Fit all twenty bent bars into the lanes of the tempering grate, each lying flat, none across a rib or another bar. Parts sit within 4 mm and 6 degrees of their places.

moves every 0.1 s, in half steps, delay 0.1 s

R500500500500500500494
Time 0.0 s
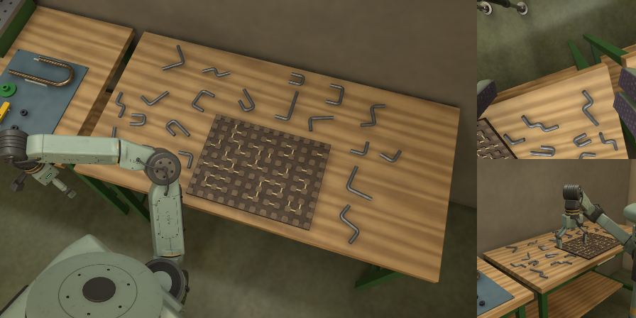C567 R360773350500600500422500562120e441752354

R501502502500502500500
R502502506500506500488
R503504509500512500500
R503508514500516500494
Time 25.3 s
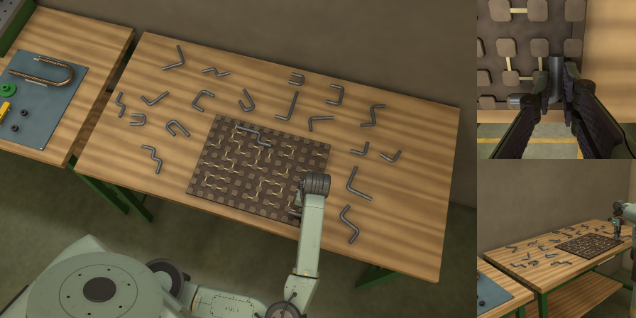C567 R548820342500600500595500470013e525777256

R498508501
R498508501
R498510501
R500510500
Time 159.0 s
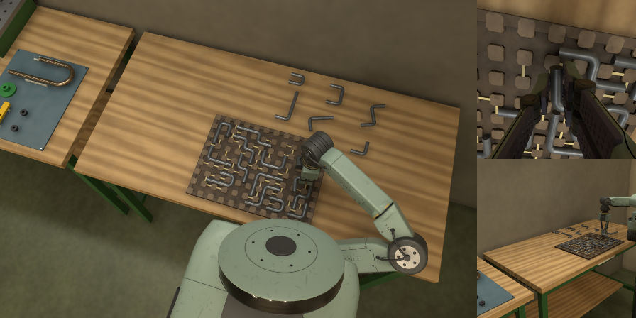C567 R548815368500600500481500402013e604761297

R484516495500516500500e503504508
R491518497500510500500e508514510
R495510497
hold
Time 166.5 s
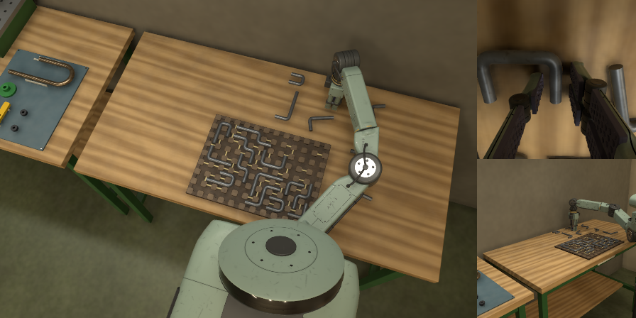C567 R580826449500600500472500404028e588778360

hold
hold
hold
hold
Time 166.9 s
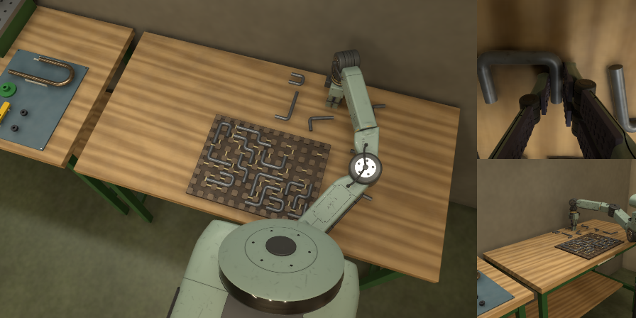C567 R581826449500600500472500404013e588778360

hold
hold
hold
R500494500
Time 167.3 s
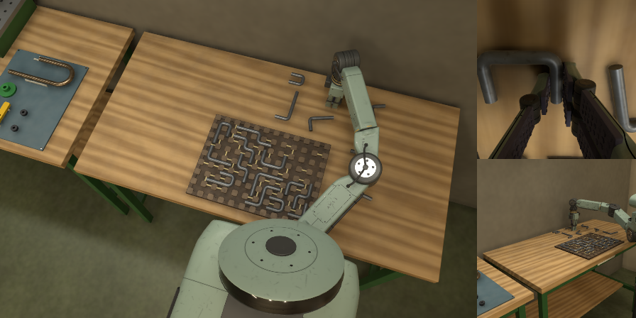C567 R581826449500600500472500404013e588778360

R498486501
R498474501
R500464500500500500500
R497460497500496500500
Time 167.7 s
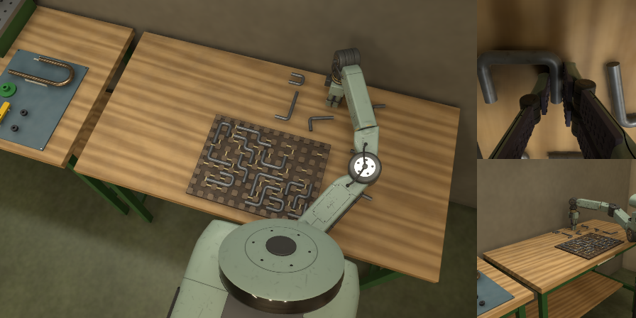C567 R580822449500600500472500404013e586776360

R491464492500492500500
R484470489500486500500
R476476485500480500500
R466484480500474500500
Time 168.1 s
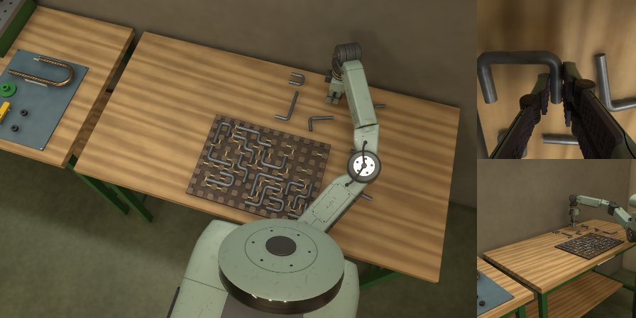C567 R578816448500600500478500403013e586773360

R458488474500468500500
R452494472500464500500
R452498472500462500500
R451500472500462500500
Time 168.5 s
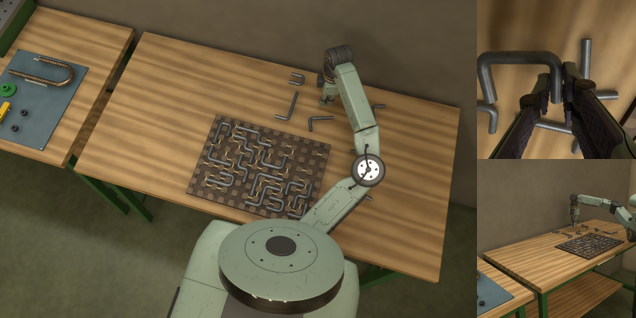C567 R570814443500600500500500400013e588771356

R453500474500464500500e510508492
R451500472500462500500
R452500472498462501500
R452500472498462501500
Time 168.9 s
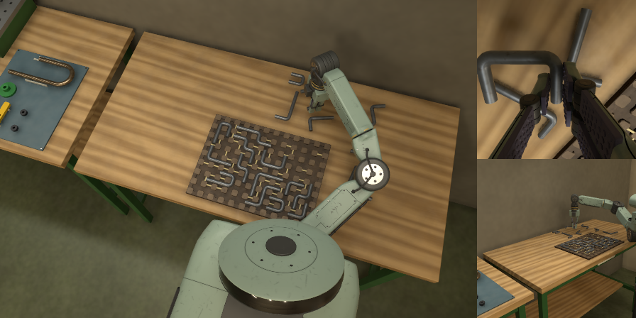C567 R559814437501600501529500404013e590772354

R451498472501460502500
R452498472501462502500
R454498471500462500500
R454498469500462500500
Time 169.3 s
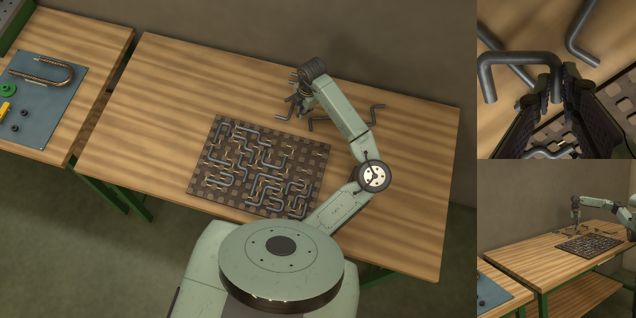C567 R547814430500600500558500419013e591773353

R451498468498462501500
R452498470498462501500
R451498472501462502500
R452498472501462502500
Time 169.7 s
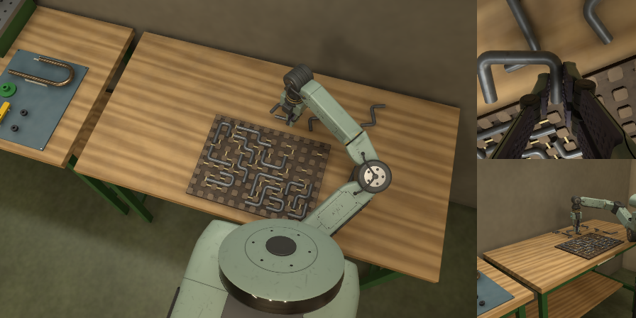C567 R538814424501600500577499437013e591773354

R454496469500462500500
R452498470500462500500
R450500470500462500500
R450500470498462501500
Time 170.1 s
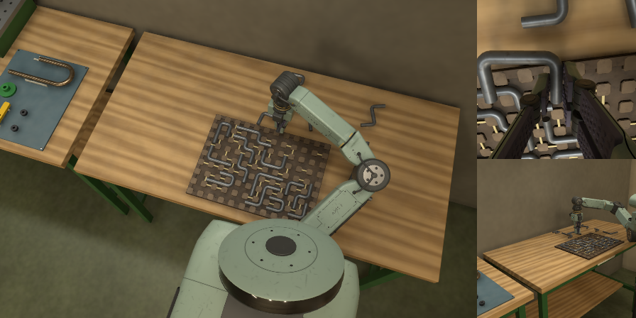C567 R528814417501600500592499461013e590773355

R452500472498464501500
R453500474501462502500
R453498474501462502500e487512519
R452496472500462500500e485502518
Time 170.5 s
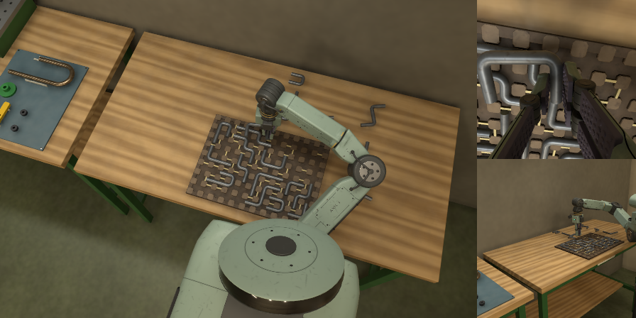C567 R517814411501600500599499489013e587774359

R452498470500462500500e484476508
R452498470498462501500
R452500472499462503500
R452500472499462503500
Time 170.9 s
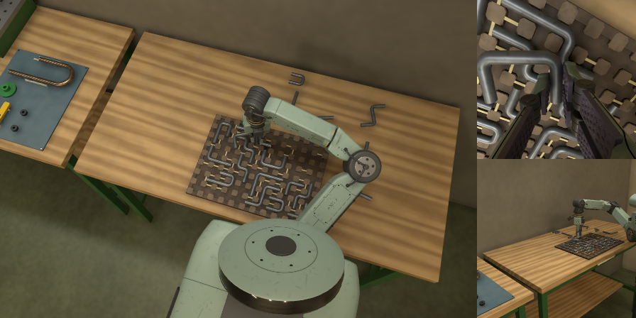C567 R507813405501600500598499519013e583772362

R452498472500462500500
R452498470500462500500
R452500472501462502500
R454500471501462502500
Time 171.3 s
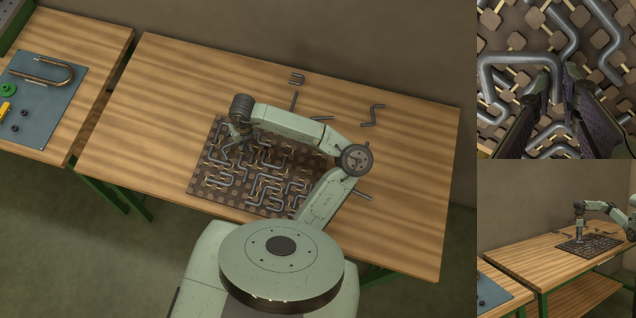C567 R496814398501600500589499546013e578772367

R454500471498462501500
R452500472498462501500
R451500472500462500500
R451498472501462502500
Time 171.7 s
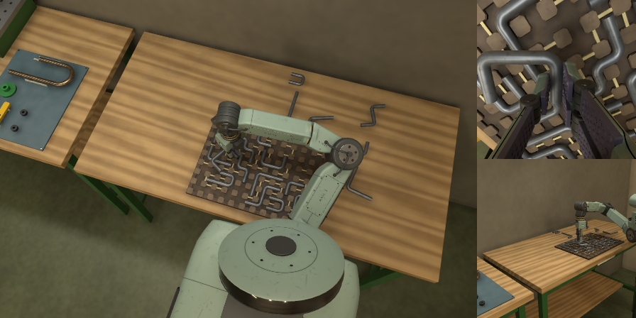C567 R486814392501600500571500570013e571773373

R451498472499462503500
R452500472499464503500
R457504472500468500500
R462508475500470500500
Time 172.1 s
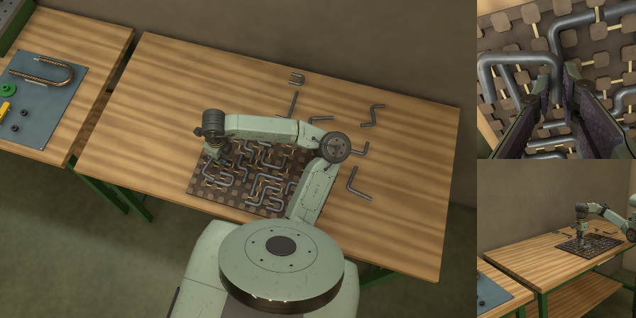C567 R475814386500600500549500587013e563774378

R471510482499476503500
R479516488499484503500
R489518491500490500500
R494512494
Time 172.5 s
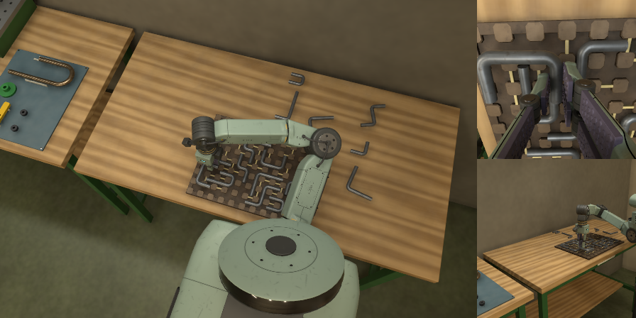C567 R468817382500600500532500595013e557775381

hold
R500500500498500501500
hold
hold
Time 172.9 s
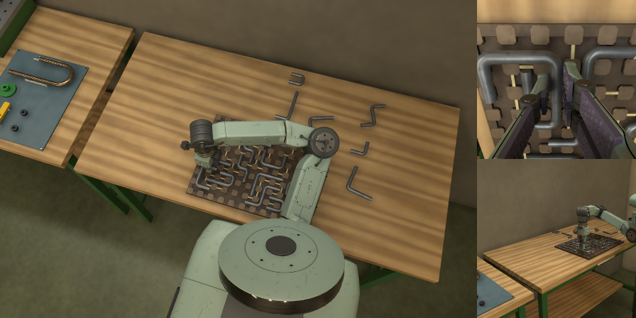C567 R468819381500600500530500595013e556776382

R500502500
R501506502
R501508502
R500508500
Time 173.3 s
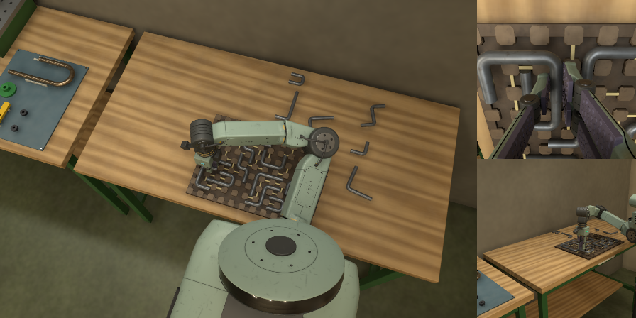C567 R468819381500600500530500595013e556776382

R499508498
R502506499
R502506499
R500508500
